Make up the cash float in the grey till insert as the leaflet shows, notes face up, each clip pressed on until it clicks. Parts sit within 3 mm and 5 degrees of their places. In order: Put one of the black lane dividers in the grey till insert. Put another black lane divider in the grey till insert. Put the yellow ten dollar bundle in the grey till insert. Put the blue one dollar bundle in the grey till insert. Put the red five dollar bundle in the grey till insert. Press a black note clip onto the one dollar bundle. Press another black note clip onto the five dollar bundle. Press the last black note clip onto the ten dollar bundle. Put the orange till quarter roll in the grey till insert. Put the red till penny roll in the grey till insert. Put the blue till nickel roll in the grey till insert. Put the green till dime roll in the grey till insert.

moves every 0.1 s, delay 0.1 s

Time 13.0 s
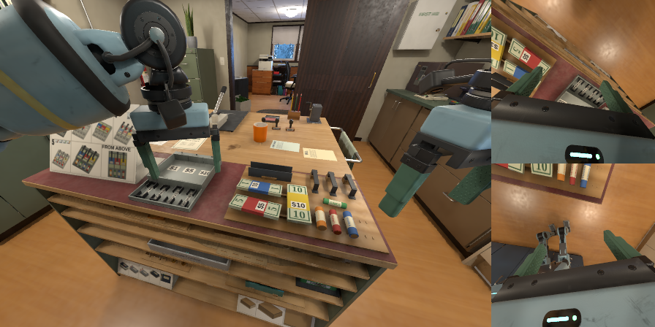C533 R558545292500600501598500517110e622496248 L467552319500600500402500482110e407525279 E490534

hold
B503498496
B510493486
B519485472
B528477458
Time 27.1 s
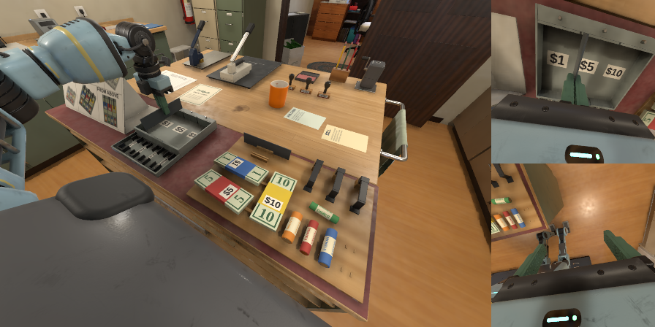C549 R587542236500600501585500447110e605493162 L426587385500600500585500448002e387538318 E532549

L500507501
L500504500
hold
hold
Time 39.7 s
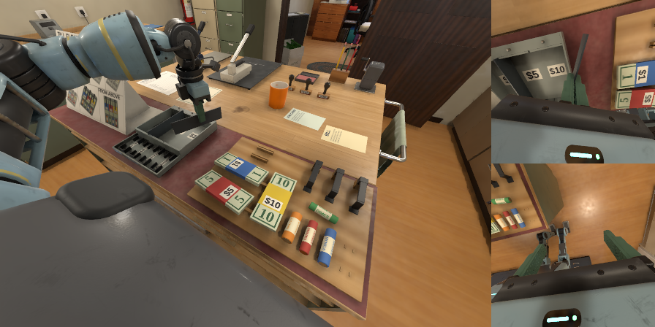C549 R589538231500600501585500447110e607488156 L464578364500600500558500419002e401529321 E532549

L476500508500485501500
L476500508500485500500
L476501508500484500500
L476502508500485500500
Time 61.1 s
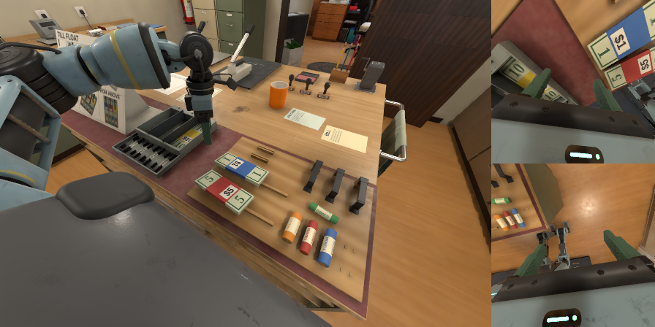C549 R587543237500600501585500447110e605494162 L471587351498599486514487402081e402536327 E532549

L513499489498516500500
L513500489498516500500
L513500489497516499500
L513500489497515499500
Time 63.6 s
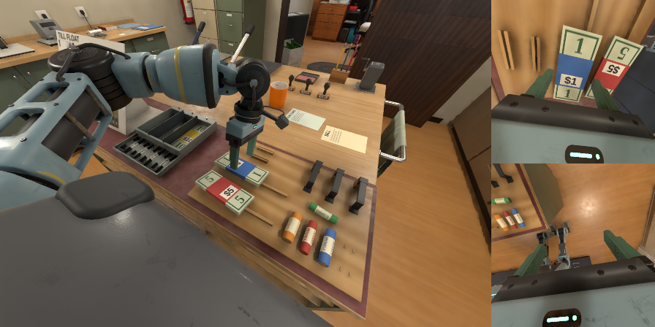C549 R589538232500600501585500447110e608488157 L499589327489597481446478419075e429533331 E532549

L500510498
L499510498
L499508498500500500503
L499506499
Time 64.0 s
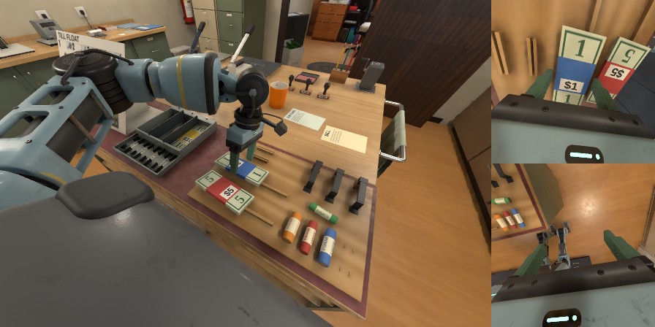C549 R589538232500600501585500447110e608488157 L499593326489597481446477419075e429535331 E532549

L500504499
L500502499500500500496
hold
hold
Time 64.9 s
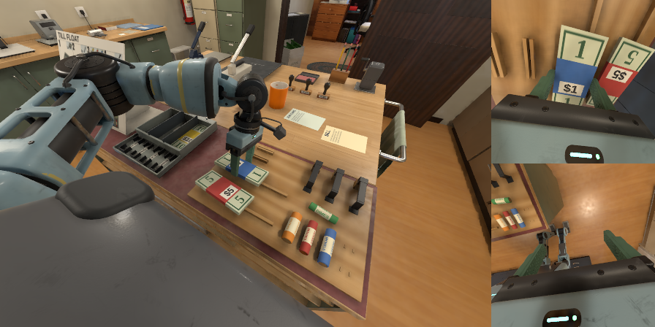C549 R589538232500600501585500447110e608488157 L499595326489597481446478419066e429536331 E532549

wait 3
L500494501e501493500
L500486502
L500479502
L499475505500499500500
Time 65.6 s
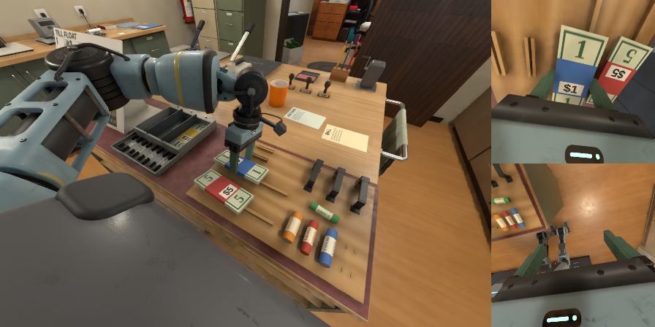C549 R587542236500600500585500447110e605494162 L496596330488597480446477419065e425537335 E532549

L492483508501494500500
L486489512502488500500
L482494514502485501500
L480497515502485501500
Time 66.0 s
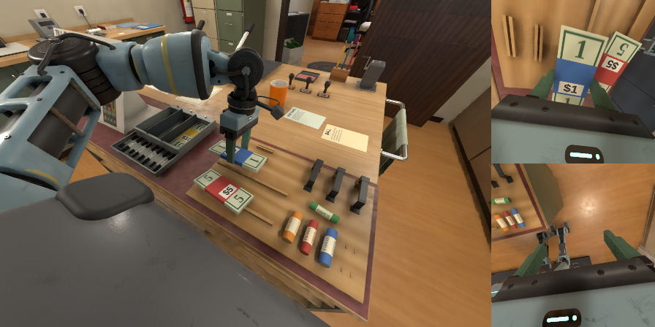C549 R587542236500600501585500447110e605493162 L492588333491598481454479414065e421534333 E532549

L479499516502485501500
L478499516503485501500
L478499515503484501500e479498493
L479498514503484501500
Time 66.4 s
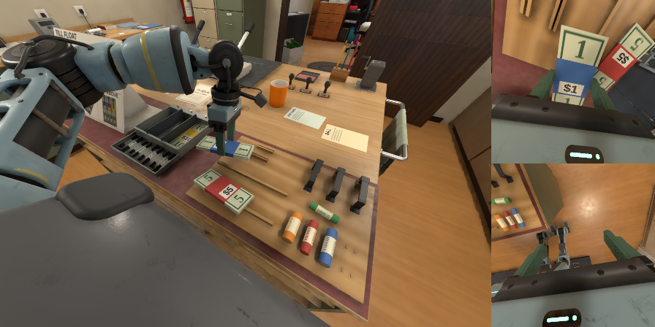C549 R587542236500600501585500447110e605493161 L484587340493598482475481405065e412535331 E532549

L479498515502485501500
L478500516502485501500
L478498516503485500500
L478498516503484500500
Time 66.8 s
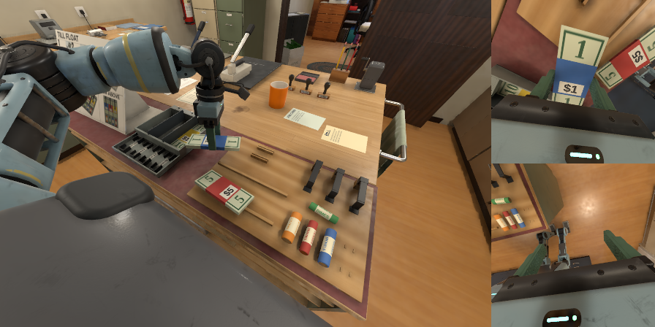C549 R587543237500600501585500447110e605494162 L474588347496599485498485401065e404536328 E532549

L478498516502484501500
L479498516502485501500
L479498515503485501500
L478499515503484501500
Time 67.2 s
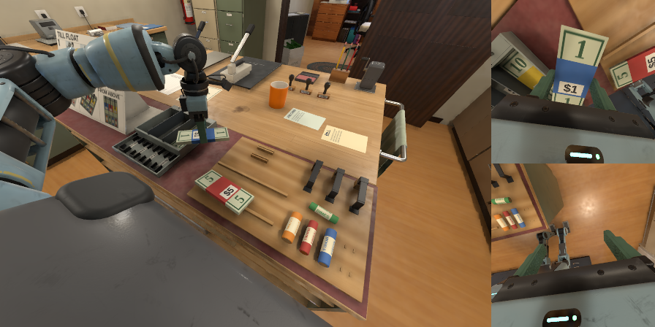C549 R587543237500600501585500447110e605494162 L465588354499599488522488403065e397538325 E532549

L478499516502484501500
L479498516502485500500
L479498516503485500500
L479498515503485501500e491499493
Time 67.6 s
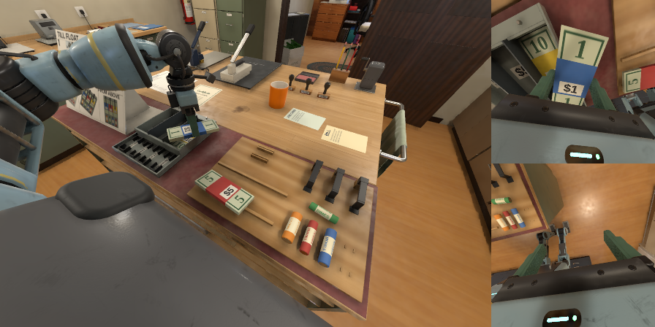C549 R587543237500600501585500447110e605494162 L455587361500600491544492411065e392539322 E532549

L478498515502484501500
L478497516502484501500
L478498516503485501500
L479499516503485501500
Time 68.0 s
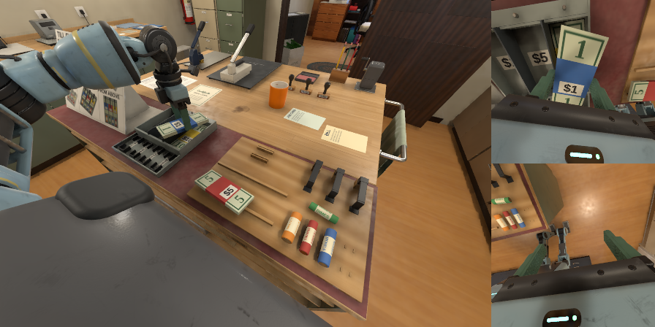C549 R587543237500600501585500447110e605494162 L446586368501600495564495423065e388539319 E532549

L478499516503484501500
L478498516502485501500
L476498516502487500500
L475500517502490500500
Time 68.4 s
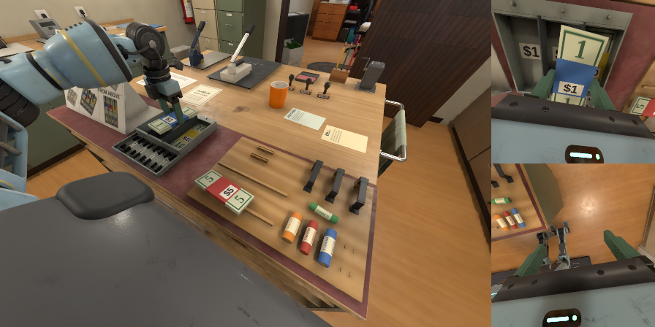C549 R587543237500600501585500447110e605494162 L436586375501600499580499440065e386540317 E532549

L474501518
L474502519
L474503519
Re500501500 L476504517e503497502
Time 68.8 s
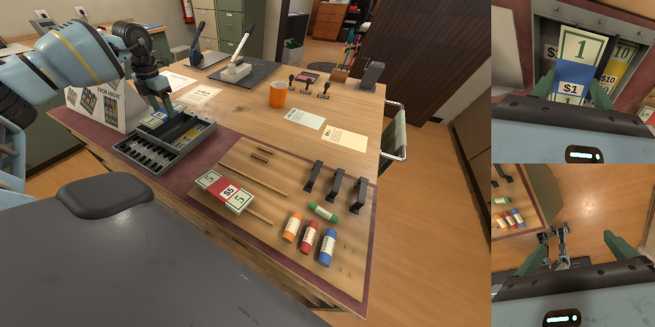C549 R587543237500600501585500447110e605494162 L425586382501600500585499447065e385541317 E532549

L482505513
L488505508
L494504504
hold
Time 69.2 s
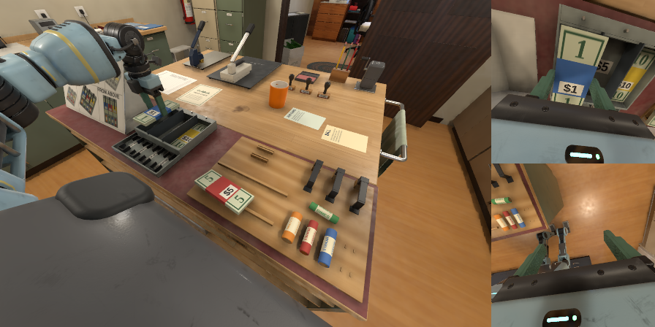C549 R587543237500600501585500447110e605494162 L417588388501600500585500447065e386540317 E532549

hold
hold
hold
L500501500500499500500
L500502500
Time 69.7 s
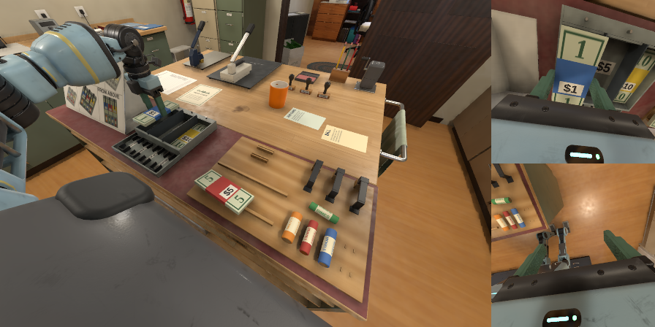C549 R587543237500600501585500447110e605494162 L417588388501600501585500447065e386540317 E532549

L500503499
L500503499
L499504500
L499504500499500501500
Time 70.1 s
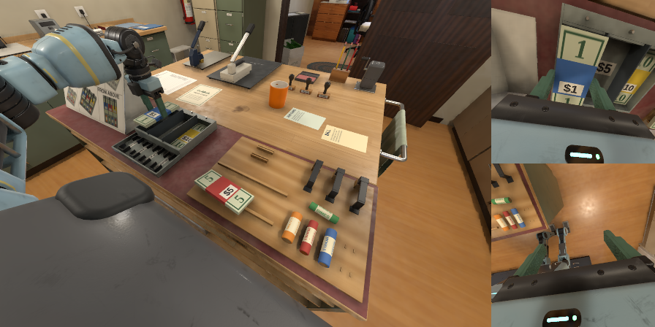C549 R587543237500600501585500447110e605494162 L417590388501600501585500448065e386540317 E532549

L500504500
L500504500500500500500
L500504500
L500503500
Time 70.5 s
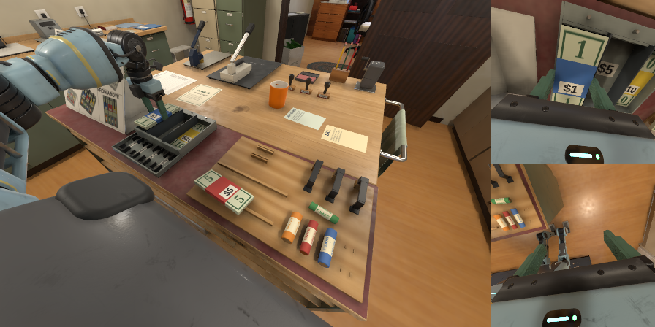C549 R587543237500600501585500447110e605494162 L416592388500600500585500448065e386541317 E532549

L500502500
L500501500
hold
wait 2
L500500500500500500514
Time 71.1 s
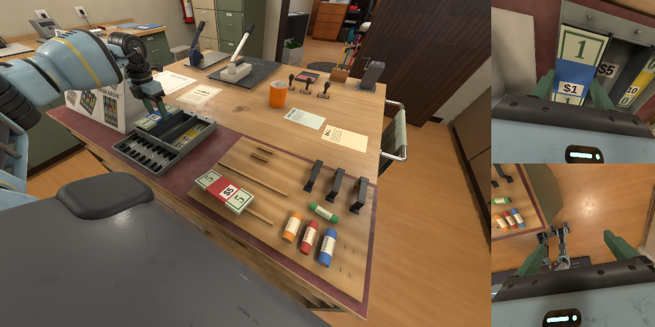C549 R587543237500600501585500447110e605494162 L416593388500600500585500448065e386541317 E532549

L500500500500500500513
hold
hold
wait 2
L501494499
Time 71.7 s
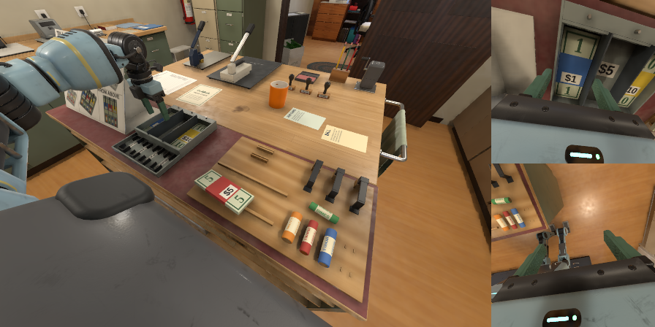C549 R587543237500600501585500447110e605494162 L416592388500600500585500448078e386541317 E532549

L504489497
L510487493
L515489488500499500500
L521492483
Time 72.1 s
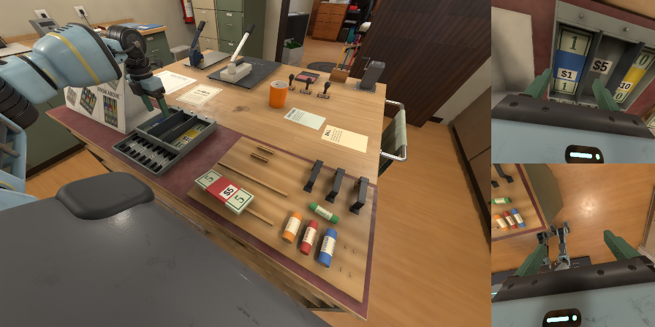C549 R587543237500600501585500447110e605494162 L419588386500600500586500448078e385540317 E532549

L526495479500498501500
L527497478499497501500
L525499478499496500500
L521499478499492501500
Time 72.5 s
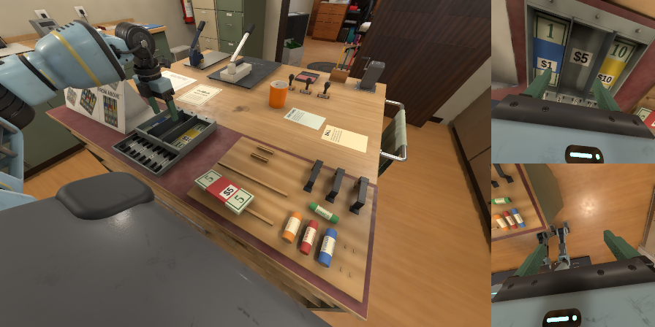C549 R587543237500600501585500447110e605494162 L430586377499600500587501451078e384540316 E532549

L518499478499487502500
L518500478499485502500
L517500478499484502500e502496500
L517500478499484502500
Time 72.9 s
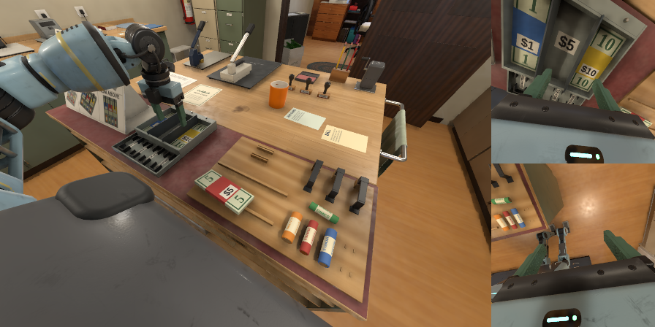C549 R587543237500600501585500447110e605494162 L438586368497600499595503469078e384540316 E532549

L517499479499484502500
L517500478499485502500
L517500478499485502500
L517500479499484502500
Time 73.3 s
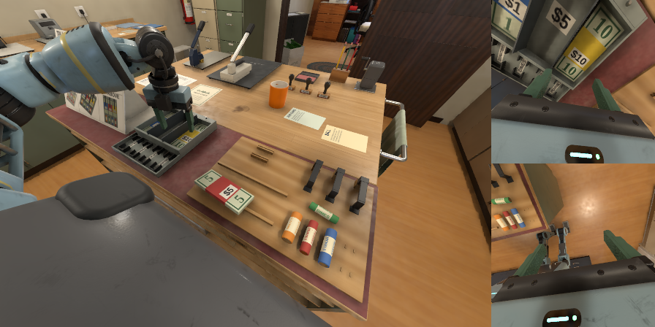C549 R587543237500600501585500447110e605493162 L446586358494600497599506492078e385539317 E532549

L517500479499484502500
L517500478499484502500
L517500478499484503503
L517500478499484503500e510493506
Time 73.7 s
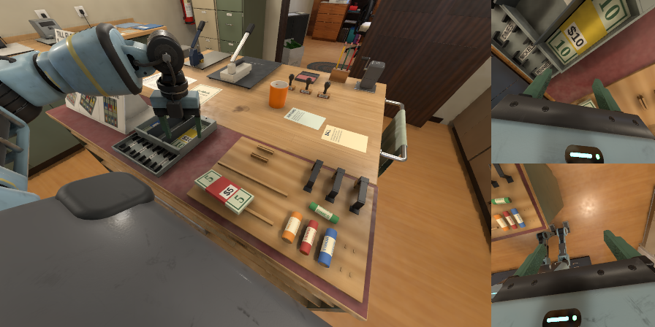C549 R587543237500600501585500447110e605493162 L453586349492599494598509516079e388538319 E532549

L517501478499485502495
L517500478499485502500
L517500478499484502500
L517500478499484502500
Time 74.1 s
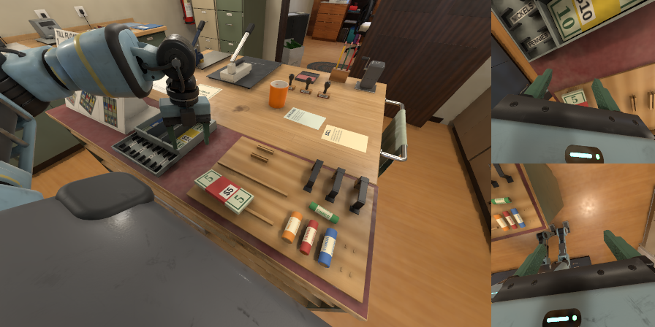C549 R587543237500600501585500447110e605493162 L460586339489599491592513538076e392536321 E532549

L517501478499484502500
L517501478499484502500
L517500478499484502500
L518500479499484502500
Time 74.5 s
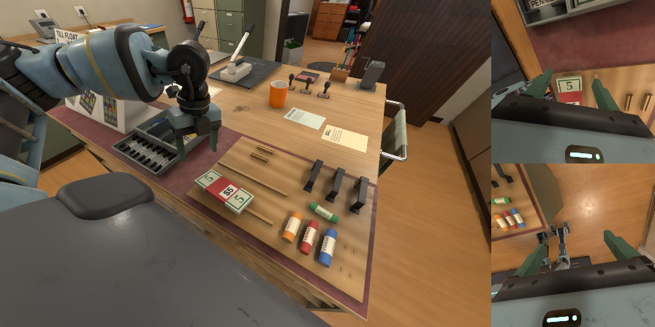C549 R587543237500600501585500447110e605493162 L468586329489599487579517559076e397534324 E532549

L518501479499485502500e516493507
L519502478499485502500
L520503478499487502500
L521506479499492501500
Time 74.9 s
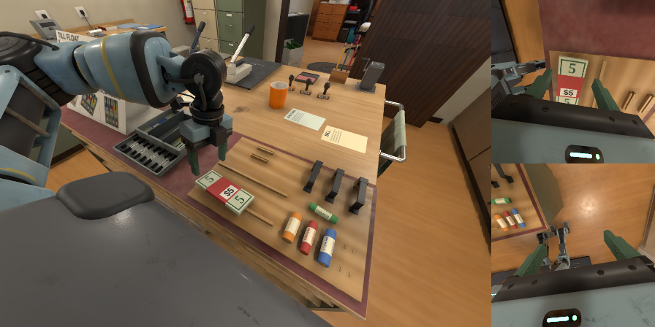C549 R589538232500600501585500447110e607488157 L479582315489598484563520575076e407527323 E532549

L520507483e521496507
L517508487
L513506490
L506504494
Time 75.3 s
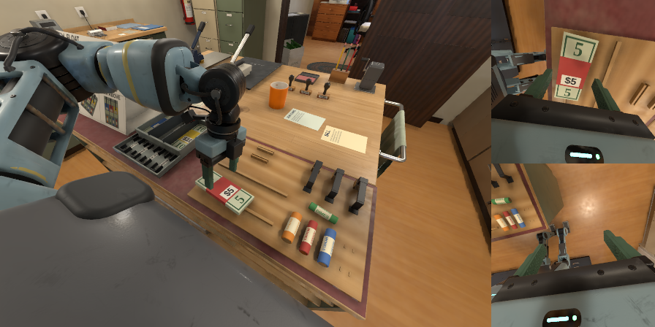C549 R589539232500600501585500447110e608488157 L487585309489598483560520577076e416526327 E532549

hold
L500500500
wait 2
L500502500
L499503500500500500503
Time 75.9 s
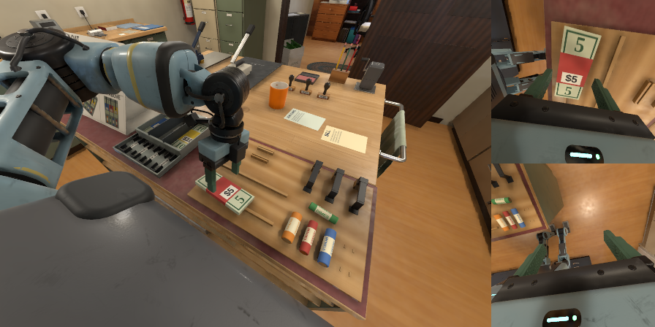C549 R589539232500600501585500447110e608488157 L488586308489598483560520577076e418526327 E532549

L499505499
L499507499
L499509499500500500495
L499509499
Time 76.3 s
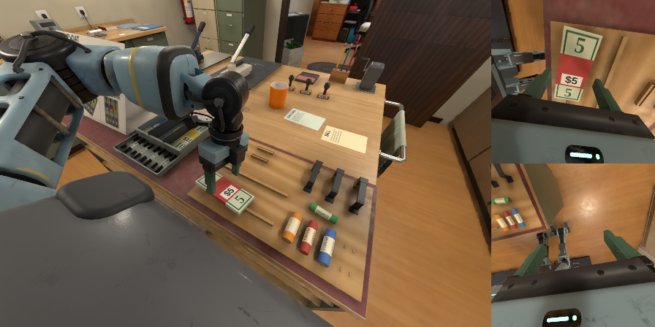C549 R589538232500600501585500447110e608488157 L488588307489598483560520577079e418527327 E532549

L499509499
L498509498
L498508498
L499507499
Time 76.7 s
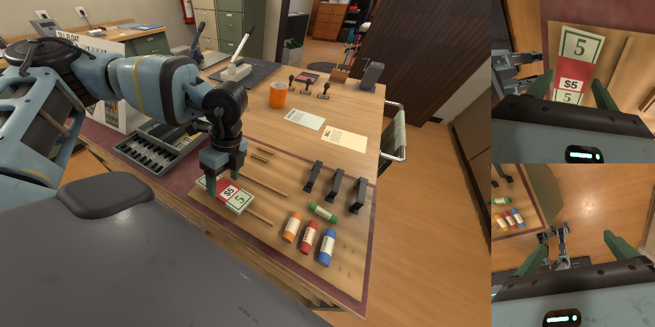C549 R589538232500600501585500447110e608488157 L487592307489598483560520577074e417529328 E532549

L500506499
L500505499500500500503
hold
L500501500500500500496
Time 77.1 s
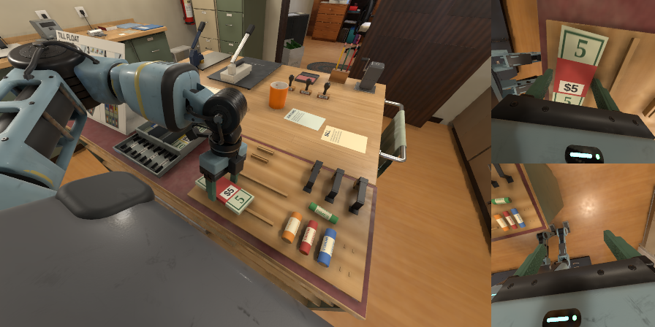C549 R589538232500600501585500447110e608488157 L487595306489598483560520577078e417530328 E532549

hold
hold
hold
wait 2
L500500500500500500472
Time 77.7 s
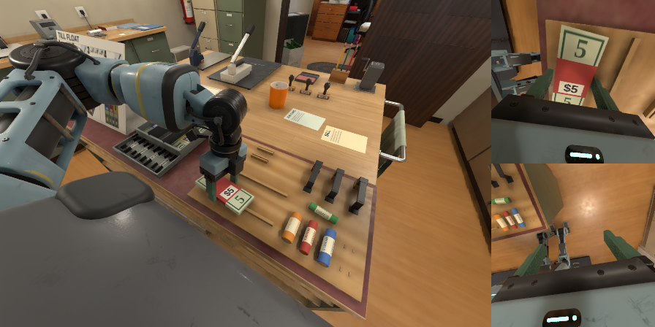C549 R589538232500600501585500447110e608488157 L487595306489598483560520577074e417531328 E532549

hold
hold
hold
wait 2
L500493501
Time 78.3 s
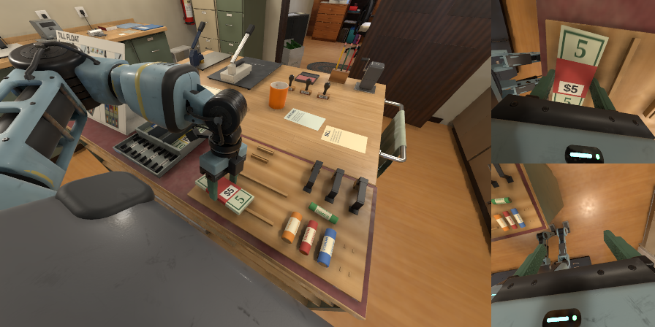C549 R589538232500600501585500447110e608488157 L487595306489598483560520577065e417531328 E532549

L500485501
L500479503e497487497
L498477506500501500500
L493481511500506499500
